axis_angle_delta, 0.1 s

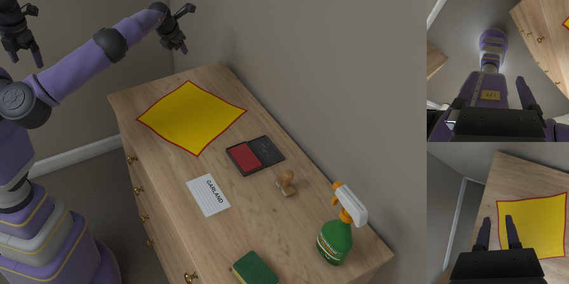R 527 -362 1022, 42 -16 -89, -35 -94 0, 26. L 225 -35 1108, 0 0 -100, 0 -100 0, 68. Camera -471 -773 1756, 65 19 -74, 30 -95 1

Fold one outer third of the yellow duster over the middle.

right position: 0.0 0.0 0.0; rotation: 0.45 0.88 -0.16 0.1
left position: 0.0 0.0 0.0; rotation: -0.71 -0.70 -0.05 0.1
